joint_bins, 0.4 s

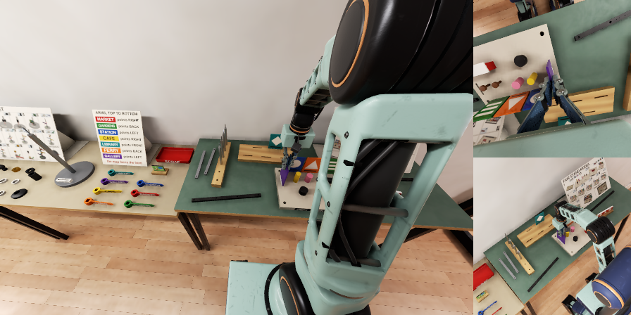R joints -14 16 -22 113 8 53 -12, 448 -40 126, 0 0 -100, 0 100 0, 4. Torso joints 280. Base. Camera 1 140 618, 70 4 -72, 6 -100 0

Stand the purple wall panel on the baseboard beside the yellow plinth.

130 132 129 130 130 123 126 0 128 128 128 128
